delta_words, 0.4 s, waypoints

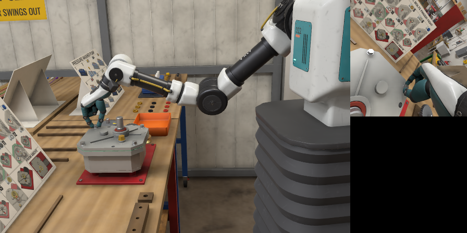R -294 424 1191, -1 99 12, -100 -1 -7, 1, tips 15 35 124, 16 58 125, 7 45 64, -10 41 57, -21 41 51. Base. Camera 1442, -1 32 95, 100 4 0

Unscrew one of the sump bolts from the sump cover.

R right 1 away 1 tipaway 13 ccw 49 tipleft 7 close 1t502515495i503483493m500500499r500502499l500501500 B500500501
